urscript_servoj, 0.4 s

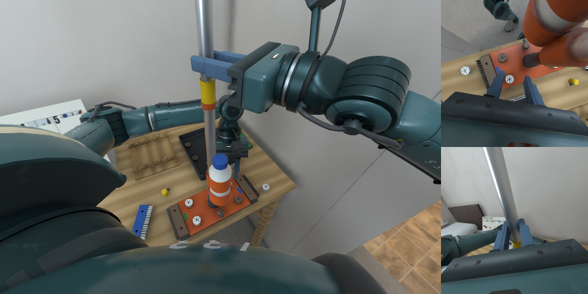R joints 77 11 -68 115 -122 27 -155, 331 211 458, 4 100 -3, 100 -4 0, 21. L joints 56 47 -66 98 88 -97 -103, 396 200 99, -32 -17 -93, -49 87 0, 40. Torso joints 357. Base. Head 32 46. Camera 98 42 567, 59 37 -72, 52 -85 0
servoj([1.3432, 0.2002, -1.1859, 2.0034, -2.1217, 0.4782, -2.7009]) # right
rq_move(207) # right
servoj([0.9766, 0.8122, -1.1473, 1.7173, 1.5354, -1.6871, -1.7892]) # left
rq_move(161) # left
set_torso([0.357])
set_base([0.000, 0.000, 0.0000])
set_head([0.5507, 0.7984])

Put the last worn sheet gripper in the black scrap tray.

servoj([1.3421, 0.2001, -1.1878, 2.0024, -2.1231, 0.4804, -2.7010]) # right
rq_move(255) # right
servoj([0.9748, 0.6460, -1.2307, 1.6399, 1.4858, -1.7125, -1.9361]) # left
set_base([0.000, 0.000, 0.0001])
